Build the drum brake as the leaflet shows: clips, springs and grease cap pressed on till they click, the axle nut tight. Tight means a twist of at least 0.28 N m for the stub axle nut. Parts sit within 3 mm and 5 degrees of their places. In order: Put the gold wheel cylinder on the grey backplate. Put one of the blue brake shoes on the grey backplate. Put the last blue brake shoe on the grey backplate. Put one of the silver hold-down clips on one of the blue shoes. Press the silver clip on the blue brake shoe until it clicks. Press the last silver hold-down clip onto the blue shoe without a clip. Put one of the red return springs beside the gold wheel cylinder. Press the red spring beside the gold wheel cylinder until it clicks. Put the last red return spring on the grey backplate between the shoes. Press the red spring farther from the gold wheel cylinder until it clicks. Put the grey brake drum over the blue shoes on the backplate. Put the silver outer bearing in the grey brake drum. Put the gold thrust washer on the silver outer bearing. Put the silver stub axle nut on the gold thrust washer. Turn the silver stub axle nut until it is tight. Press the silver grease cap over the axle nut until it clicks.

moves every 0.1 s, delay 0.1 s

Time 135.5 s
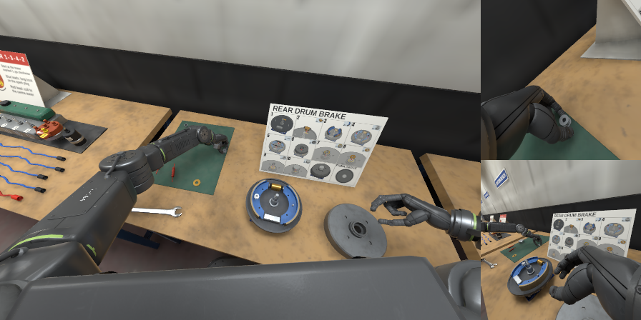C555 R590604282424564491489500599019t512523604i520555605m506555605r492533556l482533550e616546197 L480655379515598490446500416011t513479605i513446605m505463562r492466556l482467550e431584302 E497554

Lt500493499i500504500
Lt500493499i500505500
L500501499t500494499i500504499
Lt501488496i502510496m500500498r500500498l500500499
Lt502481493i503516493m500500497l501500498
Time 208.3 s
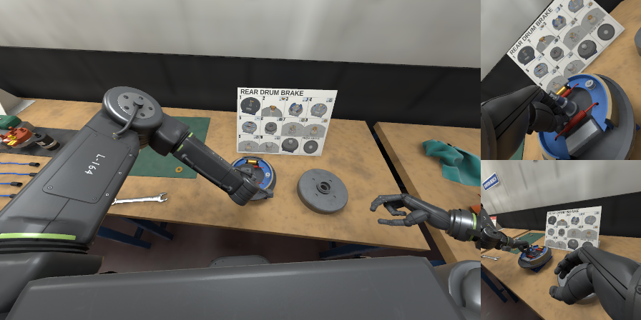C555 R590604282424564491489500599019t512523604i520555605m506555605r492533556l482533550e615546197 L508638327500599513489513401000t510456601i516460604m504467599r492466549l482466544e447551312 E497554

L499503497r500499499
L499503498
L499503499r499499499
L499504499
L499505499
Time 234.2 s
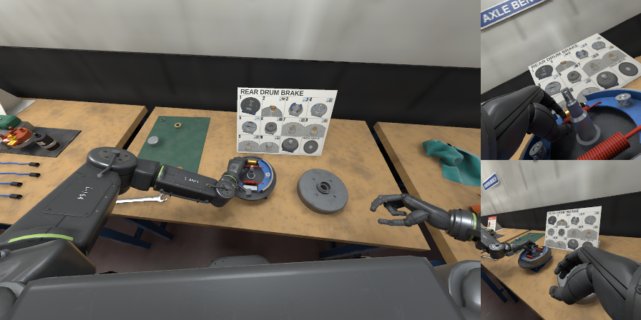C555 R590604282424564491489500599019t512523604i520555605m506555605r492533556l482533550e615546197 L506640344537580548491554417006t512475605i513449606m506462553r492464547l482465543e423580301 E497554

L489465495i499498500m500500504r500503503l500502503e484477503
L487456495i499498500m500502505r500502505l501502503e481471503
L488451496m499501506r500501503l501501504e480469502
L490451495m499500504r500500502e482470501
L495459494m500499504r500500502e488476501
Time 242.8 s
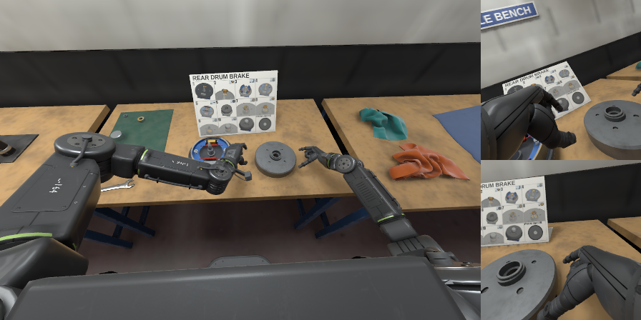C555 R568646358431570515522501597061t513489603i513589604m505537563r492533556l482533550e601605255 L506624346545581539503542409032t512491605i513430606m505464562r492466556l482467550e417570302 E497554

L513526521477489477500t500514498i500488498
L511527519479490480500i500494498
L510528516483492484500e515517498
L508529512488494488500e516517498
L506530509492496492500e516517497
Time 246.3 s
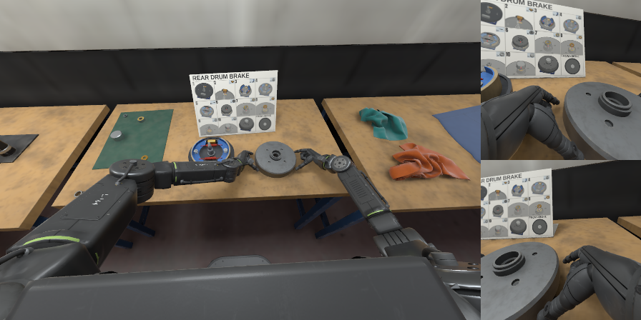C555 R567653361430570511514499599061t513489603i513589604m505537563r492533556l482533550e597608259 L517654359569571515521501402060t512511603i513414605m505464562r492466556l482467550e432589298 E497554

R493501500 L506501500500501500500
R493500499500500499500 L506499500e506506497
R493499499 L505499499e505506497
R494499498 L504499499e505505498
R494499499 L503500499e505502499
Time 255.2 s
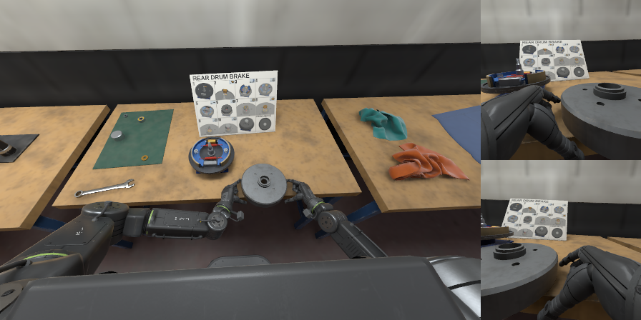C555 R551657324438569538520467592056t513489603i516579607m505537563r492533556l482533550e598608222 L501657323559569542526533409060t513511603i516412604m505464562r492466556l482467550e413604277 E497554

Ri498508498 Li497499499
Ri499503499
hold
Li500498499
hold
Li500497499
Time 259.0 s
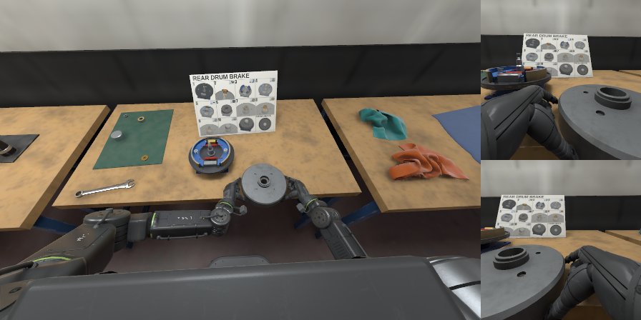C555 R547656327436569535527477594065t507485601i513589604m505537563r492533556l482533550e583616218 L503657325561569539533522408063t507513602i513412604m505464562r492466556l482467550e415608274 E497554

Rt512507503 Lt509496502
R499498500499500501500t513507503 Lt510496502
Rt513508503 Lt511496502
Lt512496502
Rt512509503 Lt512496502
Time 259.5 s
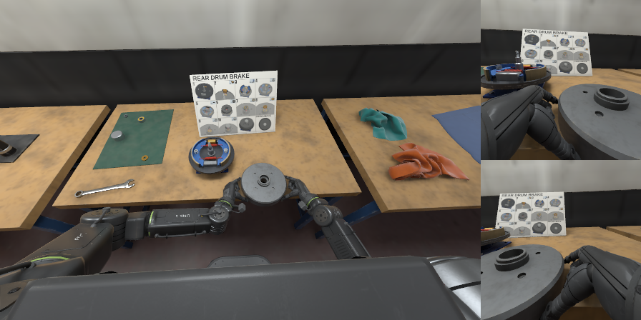C555 R547656327435568532527481595063t510487602i513589604m505537563r492533556l482533550e583616219 L503656326563569536533519407061t508512602i513412604m505464562r492466556l482467550e414607274 E497554

R498499500500501500500 Lt512495502
Lt511495502
Rt512507502
Rt511506502 L501499500500499499500
Lt509495502
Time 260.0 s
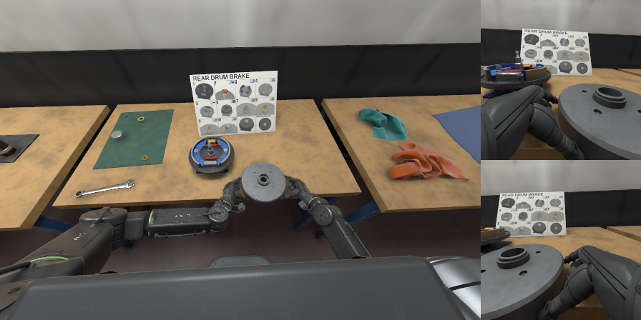C555 R547656327435569532526481595060t513490603i513589604m505537563r492533556l482533550e583616219 L503656326563569536532519407061t513511603i513412604m505464562r492466556l482467550e414607274 E497554

hold
R500498501 L499498500
R504496502t510505501 L495496501
R506495504499498500500 L492495503500502500500t509494502
R505496506498494500500t507505501e519494514 L492496505499506500500
R504498508498491500500 L493498507498509500500
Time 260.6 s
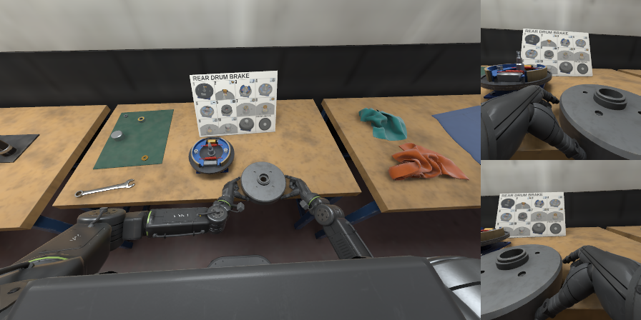C555 R548655327435569531526481595060t518490604i513589604m505537563r492533556l482533550e585616220 L502655326564568536532518407060t517511603i513412604m505464562r492466556l482467550e412606274 E497554

R503500509497489500500t502505501 L495499508497511500500t502496501e488484511
R503500509497489500500t500505502 L495500509497512500500t500497501
R502500509497488500500t498505502 L496500509496512500500t498498501
R502500509497488500500t498504501 L496500509496512500500t497498501
R502499509497488500500t497502501 L496499509497512500500t496499500
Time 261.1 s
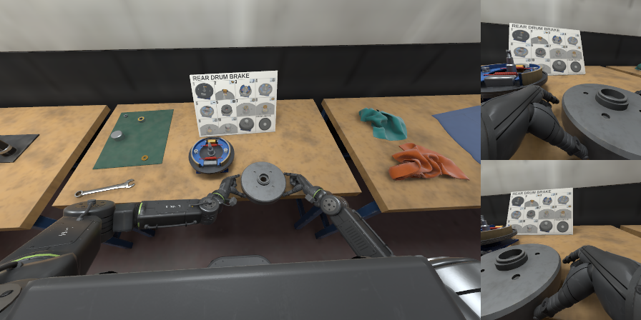C555 R549654330431570519512485598059t518492604i513589604m505537563r492533556l482533550e596611229 L500655329568570523518515403058t519508604i513412604m505464562r492466556l482467550e408600277 E497554

R501499507497490499500t497501500 L498499508497511500500t495502499
R497499505498492499500t496498499 L502499506498508500500t496503499
R493499502t497496499 L505499503499505500500
R492499501499497500500 L508499501
R491499500 L508499500
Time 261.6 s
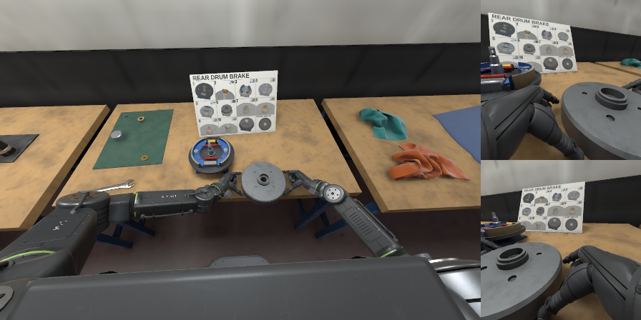C555 R549654332429570507498488599059t514492604i513589604m505537563r492533556l482533550e600609237 L500655331570570511505511401059t513509604i513412604m505464562r492466556l482467550e407596281 E497554

R492499499 L507500500500501500500t500501500
R492499498 L506500499
hold
R495500495i503498501 L503499496e502499503
R496500493i504497502 L502499493i502501501e501499502
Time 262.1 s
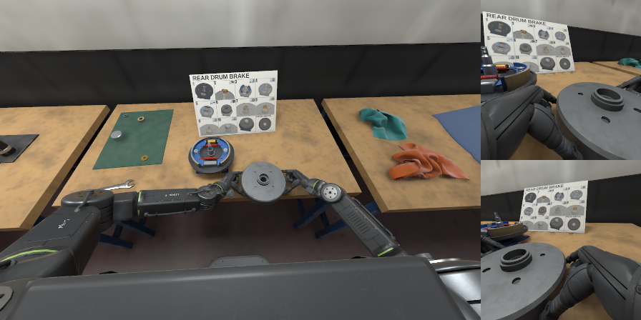C555 R546654332429570506497489599063t510488603i510591603m505537563r492533556l482533550e600609238 L503655331570570510504511401063t511512603i511410603m505464562r492466556l482467550e408596282 E497554

R497500490t504502501 L502499489t503498501i503501501
R497499487i505494503 L502499486i504503502
R497499485i506491504 L502499485t503498501
R497499484t503502501i506490505 L502499484t503498501i504507503
R497499486i506489505 L502499487i504508504
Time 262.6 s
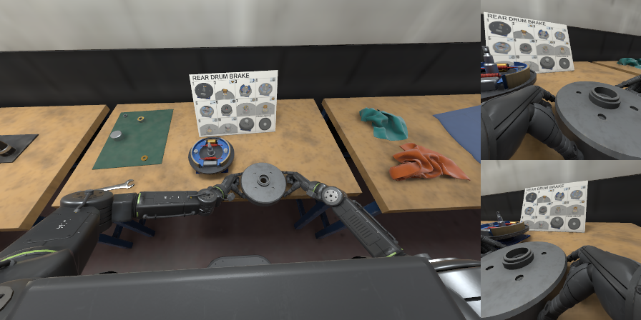C555 R546654329429570506498489599065t512489603i510595601m505537563r492533556l482533550e600608234 L503655328570571510504511401064t512511603i511406601m505464562r492466556l482467550e407596280 E497554

Ri506488505 L503499491i504509504
R499499495i506488505 L501499495i505509504
R501499498i506487505 L498499498t504496501i505510504
R505499500t501503501 L494499499i505511504
R508499502i505488504 L491499501t503495502
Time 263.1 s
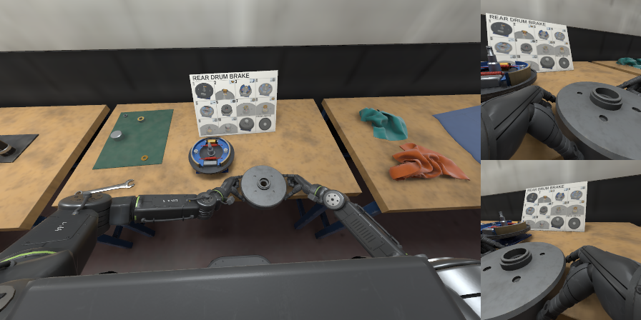C555 R547654327429570506498489599063t514489603i512591603m505537563r492533556l482533550e601607232 L502655326570571511504511401064t512512603i512408603m505464562r492466556l482467550e407597279 E497554

R508500501503500500500 L491500500503499500500i503509503
R505501498508502500500t499500500 L493501497507497500500
R502503494512504500500t498498499i502497501 L496503494512495500500t499500500e502515485
R501504492515506500500i499500500 L498504492515494501500t498502499i501501500
R501504491516507500500i499501500 L499504492516493501500i501499500
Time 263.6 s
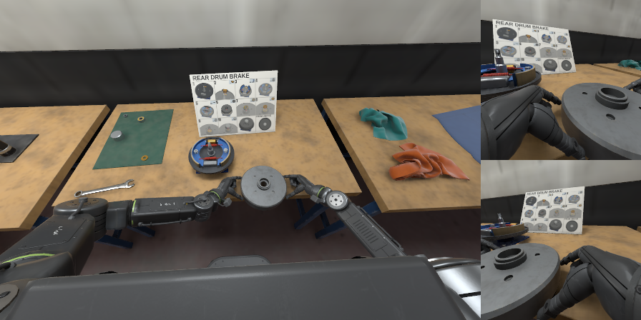C555 R549655327429570512499483599056t514491604i517582606m505537563r492533556l482533550e600608231 L500655326570570516506517402055t515508604i516418606m505464562r492466556l482467550e405599276 E497554

R501504491516507500500i499502499 L500504492516493501500t498502499i497494498
R501505492516507500500i500503499 L500504492516493501500i496494498
R500505492516507500500i498506498 L499504492516493501500
R500504493513506500500i497507497 L500503493513495500500
hold
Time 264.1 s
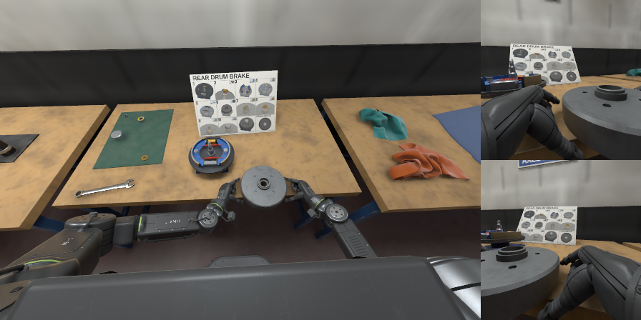C555 R550656325431564533508462592058t513489603i516583606m505537563r492533556l482533550e585615220 L499657324566565538515538409060t513510603i513412604m505464562r492466556l482467550e408606270 E497554

L500500497
L500500498501499500500
hold
hold
hold
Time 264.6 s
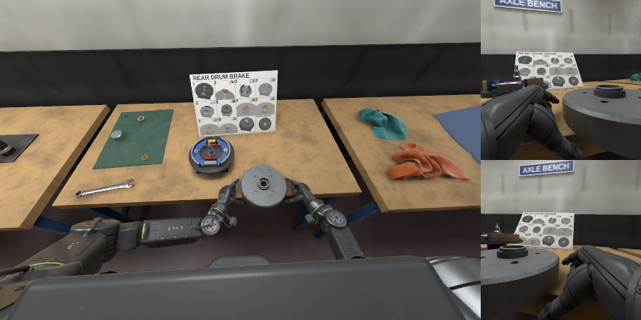C555 R550657324432562540511456589059t513489603i513585605m505537563r492533556l482533550e578618217 L499657323565562544517544412060t512510603i513412604m505464562r492466556l482467550e410608267 E497554

hold
hold
hold
L501499500
R500500499
hold
hold
hold
R500499500
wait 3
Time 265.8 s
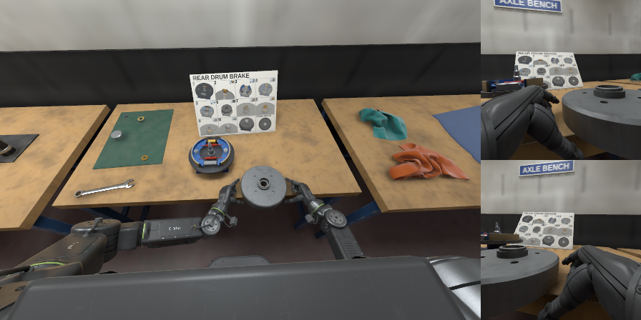C555 R550657325432562540511456589059t513489603i513586605m505537563r492533556l482533550e578618217 L500657323565562544517544412060t512510603i513412604m505464562r492466556l482467550e410608268 E497554

hold
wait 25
R497499500501501500500 L503500502
R495499501 L506500505499501500500
R493499503500501500500 L508499505499503500500
R492499503 L507499504499506500500
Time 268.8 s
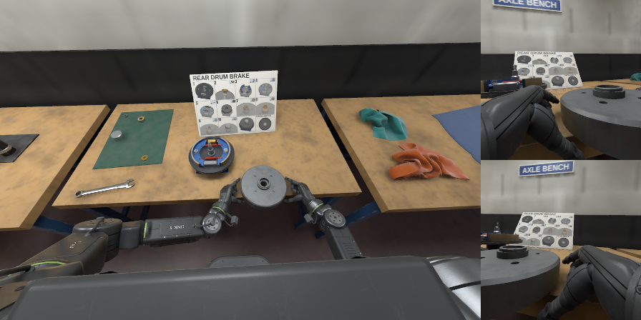C555 R549657325433562541512455589060t513489603i513587604m505537563r492533556l482533550e577618217 L501657324565562543517544412060t512510603i513412604m505464562r492466556l482467550e411609268 E497554

R492499502500498500500 L506499502499507500500
R493499501500495500500 L505499501499507500500
R494500500500493500500 L504498501497505499500i501500500e499494508
R494500500499493500500 L504497501495503499500i503501501
R495499500497495500500 L504497501493501499500
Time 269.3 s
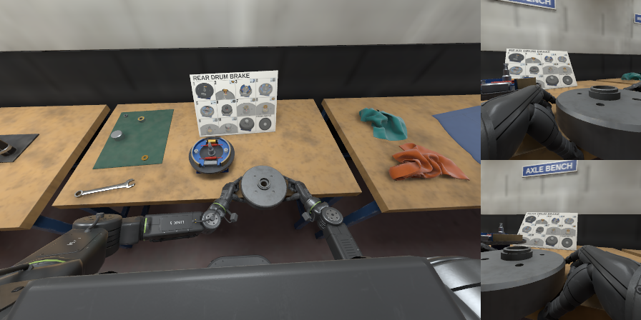C555 R547657326431562537508455589061t513489603i511590603m505537563r492533556l482533550e578618219 L503657325568563537511542410061t512510603i510410603m505464562r492466556l482467550e411607270 E497554

R496497501494497500500i503499501 L503496500492500498500
R496496501493499501500i504498501 L502495500491499497500i505503502
R496496500492500502500i505497501 L502495500490500496500t502500500i505504502
R497496500491500503500i505496502 L502495501489500495500t503499501i505505502
R497495501489500503500i506496503e533485514 L503495501489501494500t505498501i504505502
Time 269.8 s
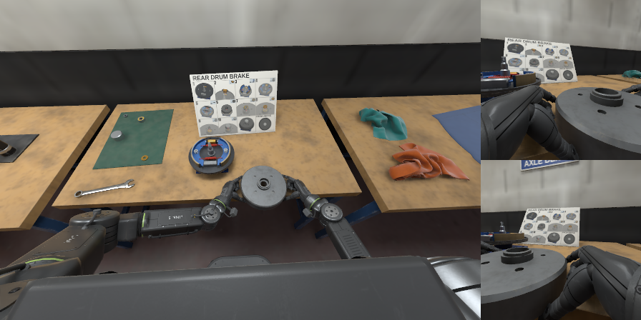C555 R546656326429564531507463593063t511488602i510591602m505537563r492533556l482533550e584616221 L503656326570564530513530405063t508512602i512409603m505464562r492466556l482467550e410605272 E497554

R498495501489499504500t504502501e533484517 L503496502489502494500t507497502
R498495501489499505500i505494503e530485518 L503496502489502494500t510496502i503506502
R497496501488498505500t508503502i504493503e524487518 L502496501491502495500t512495503i503506503
R497497501488498505500t511504503e519489517 L502496500493501496500t515493504
R497498501490498504500t513506503 Lt517492504i502508503
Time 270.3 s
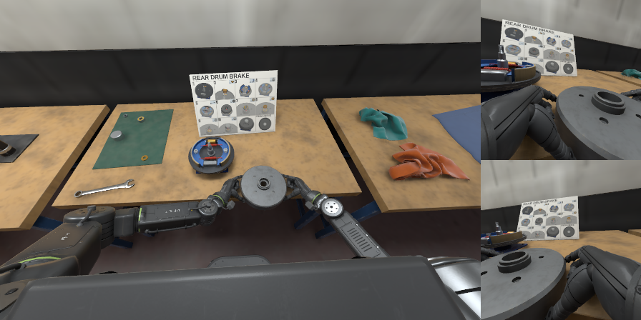C555 R546655327425563521508478597066t505485601i513591603m505537563r492533556l482533550e595611227 L503655326575563520513516402067t504515600i514409603m505464562r492466556l482467550e408603274 E497554

R496499501492499503500t514508504i503493503 L503498500t517490504
R496500500t514510504 Lt518489504i501508502
Rt515511504 Lt519488504
Rt515512505 Lt519486504i500508502
Rt516513505i502492503 Lt519485505
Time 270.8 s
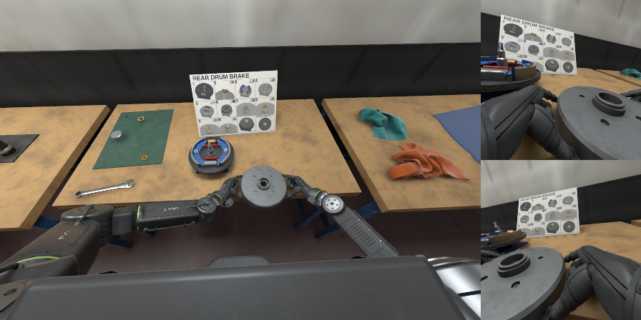C555 R546654327423563515508486599067t508484601i514590603m505537563r492533556l482533550e600609231 L503655326576563518512514402067t508516601i514410603m505464562r492466556l482467550e407602274 E497554

Rt516514505i501492503 Lt520484505
Rt517515505
Rt518516505 Lt521484505i500509503
Ri501491503 Lt521484505i500510503
Rt520517505 Lt522483505i501512503
Rt520517504i501490503 Lt521482505i501512503
Rt521518505i501490503 Lt522481505i501512503
Rt521519504 Lt522480505i501513503
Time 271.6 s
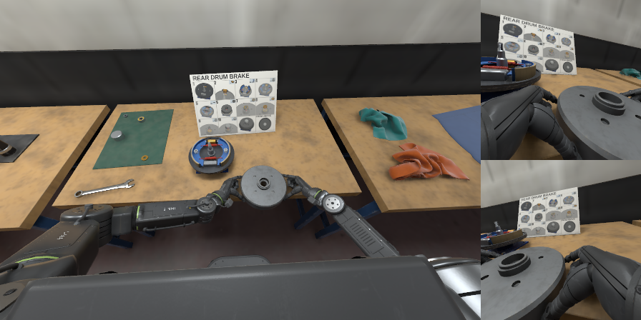C555 R546654327423563514507486599065t509486602i513591603m505537563r492533556l482533550e600608231 L503655326576563517511514402064t510514601i512412604m505464562r492466556l482467550e407602274 E497554

Rt522519504i501489503 Lt523480505
Rt522520504 Lt523479504
Rt522520504i501489504 Lt523479504i502512503
Rt522520504 Lt522478504
Rt523519504 Lt523478504
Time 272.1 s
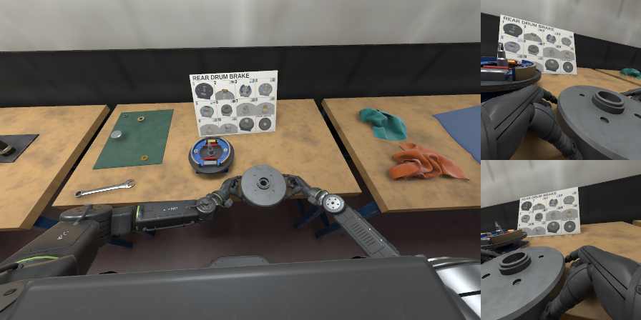C555 R546654327424563514506486599063t510488603i512591603m505537563r492533556l482533550e600608231 L502655326576563517511514402062t511512602i512412604m505464562r492466556l482467550e407602274 E497554

Ri502488504 Li503513503
Rt524519503i502487504
Rt523519503 Lt523478502
Rt523519503i502487504
Rt524519502
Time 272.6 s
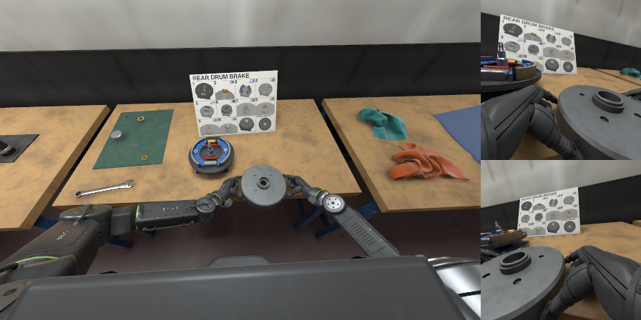C555 R546654327424563514506486599062t511489603i512590603m505537563r492533556l482533550e600608231 L502655326576563517511513402061t511512603i512412604m505464562r492466556l482467550e407602274 E497554

hold
Ri503487504 Lt522478502i503513503
R497500498t524519502i503486504 L504497498
R501499497 L499496496t521477503
R506498496t524519502 L495496495e495503491
R510498495 L491496494t518479502i503512503e492503488
